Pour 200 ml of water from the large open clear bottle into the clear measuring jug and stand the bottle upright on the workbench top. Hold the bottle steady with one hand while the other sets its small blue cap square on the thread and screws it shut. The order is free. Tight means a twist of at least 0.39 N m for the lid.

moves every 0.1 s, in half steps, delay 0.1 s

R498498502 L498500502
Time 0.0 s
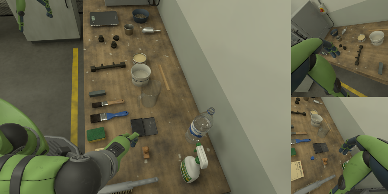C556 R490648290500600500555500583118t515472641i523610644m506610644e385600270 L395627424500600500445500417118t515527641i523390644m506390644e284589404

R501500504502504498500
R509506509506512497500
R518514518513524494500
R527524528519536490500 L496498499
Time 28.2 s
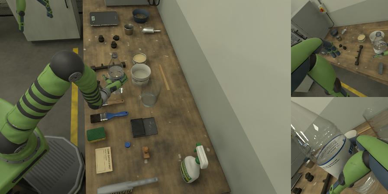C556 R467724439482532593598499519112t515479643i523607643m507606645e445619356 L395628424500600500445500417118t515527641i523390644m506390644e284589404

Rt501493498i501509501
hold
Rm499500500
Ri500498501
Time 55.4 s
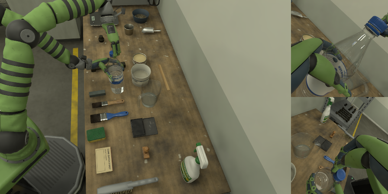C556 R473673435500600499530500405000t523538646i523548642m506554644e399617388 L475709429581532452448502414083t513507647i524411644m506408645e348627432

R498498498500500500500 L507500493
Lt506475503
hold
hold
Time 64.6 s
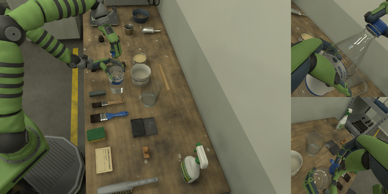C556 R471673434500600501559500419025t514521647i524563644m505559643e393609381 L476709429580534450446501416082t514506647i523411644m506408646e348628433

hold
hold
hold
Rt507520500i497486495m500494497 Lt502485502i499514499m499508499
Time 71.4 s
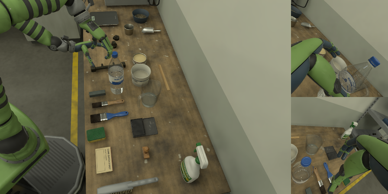C556 R457656417500600500583500444080t515494644i523589643m506588643e386591348 L450690445580534451448500415118t516528641i523389644m506389644e320612440

L483470504
hold
hold
hold
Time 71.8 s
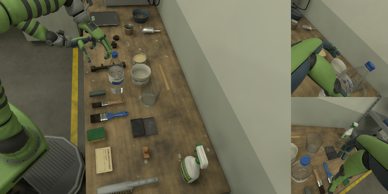C556 R457656417500600500583500444080t515494644i523589643m506588643e386591348 L448687446580534451447500415118t516528641i523389644m506389644e317610440

hold
hold
hold
L500500498
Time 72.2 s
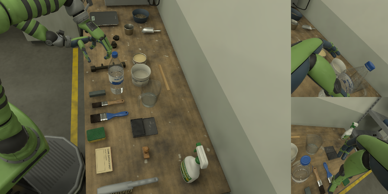C556 R457656417500600500583500444080t515494644i523589643m506588643e386591348 L448687446580534451447500415118t516528641i523389644m506389644e317610440

hold
L500498498
hold
hold
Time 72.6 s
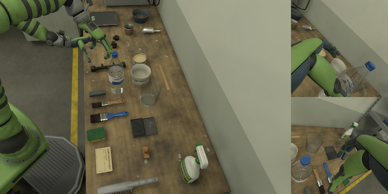C556 R457656417500600500583500444080t515494644i523589643m506588643e386591348 L448687446580534451447500415118t516528641i523389644m506389644e317611440

hold
L498498498
hold
hold
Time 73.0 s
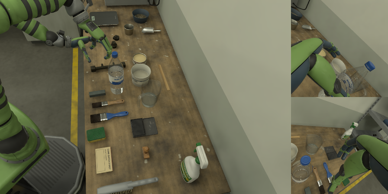C556 R457656417500600500583500444080t515494644i523589643m506588643e386591348 L448687446580534451447500415118t516528641i523389644m506389644e317611440

hold
hold
hold
hold
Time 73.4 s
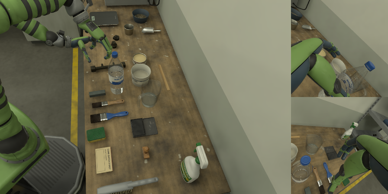C556 R457656417500600500583500444080t515494644i523589643m506588643e386591348 L448687446580534451447500415118t516528641i523389644m506389644e317611440

hold
hold
hold
hold
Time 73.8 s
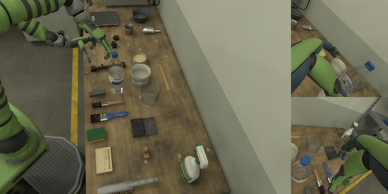C556 R457656417500600500583500444080t515494644i523589643m506588643e386591348 L448687446580534451447500415118t516528641i523389644m506389644e317611440

hold
hold
hold
hold
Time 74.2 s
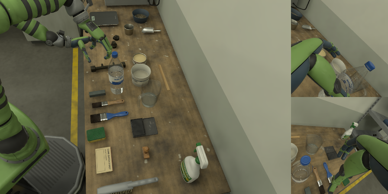C556 R457656417500600500583500444080t515494644i523589643m506588643e386591348 L448687446580534451447500415118t516528641i523389644m506389644e317611440

hold
hold
hold
hold
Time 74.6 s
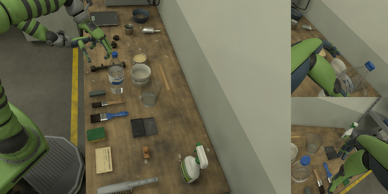C556 R457656417500600500583500444080t515494644i523589643m506588643e386591348 L448687446580534451447500415118t516528641i523389644m506389644e317611440

hold
hold
hold
hold
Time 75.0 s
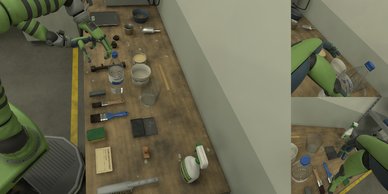C556 R457656417500600500583500444080t515494644i523589643m506588643e386591348 L448687446580534451447500415118t516528641i523389644m506389644e317611440

hold
hold
hold
hold
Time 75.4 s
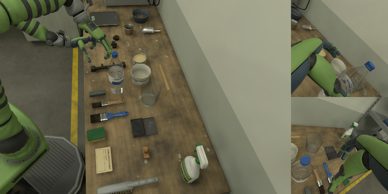C556 R457656417500600500583500444080t515494644i523589643m506588643e386591348 L448687446580534451447500415118t516528641i523389644m506389644e317611440

hold
hold
hold
hold
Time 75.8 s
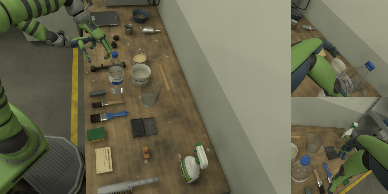C556 R457656417500600500583500444080t515494644i523589643m506588643e386591348 L448687446580534451447500415118t516528641i523389644m506389644e317611440

hold
hold
hold
hold
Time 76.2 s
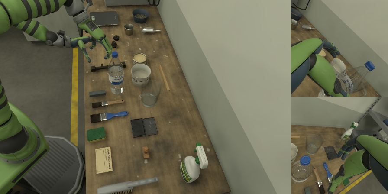C556 R457656417500600500583500444080t515494644i523589643m506588643e386591348 L448687446580534451447500415118t516528641i523389644m506389644e317611440

hold
hold
hold
hold
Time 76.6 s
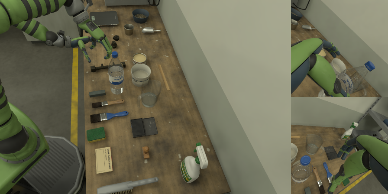C556 R457656417500600500583500444080t515494644i523589643m506588643e386591348 L448687446580534451447500415118t516528641i523389644m506389644e317611440

hold
hold
hold
hold
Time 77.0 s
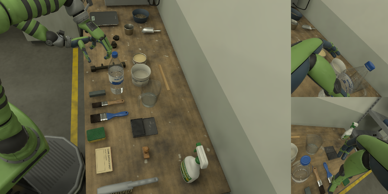C556 R457656417500600500583500444080t515494644i523589643m506588643e386591348 L448687446580534451447500415118t516528641i523389644m506389644e317611440

hold
hold
hold
hold
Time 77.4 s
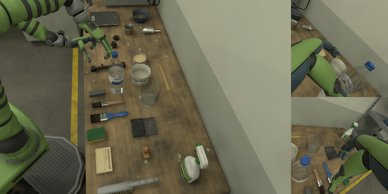C556 R457656417500600500583500444080t515494644i523589643m506588643e386591348 L448687446580534451447500415118t516528641i523389644m506389644e317611440

hold
hold
hold
hold
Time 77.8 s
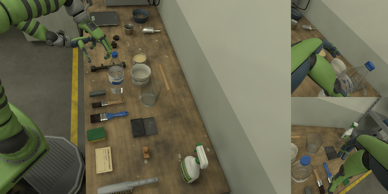C556 R457656417500600500583500444080t515494644i523589643m506588643e386591348 L448687446580534451447500415118t516528641i523389644m506389644e317611440

hold
hold
hold
hold
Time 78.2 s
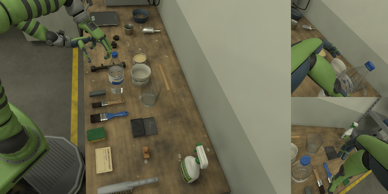C556 R457656417500600500583500444080t515494644i523589643m506588643e386591348 L448687446580534451447500415118t516528641i523389644m506389644e317611440

hold
hold
hold
hold
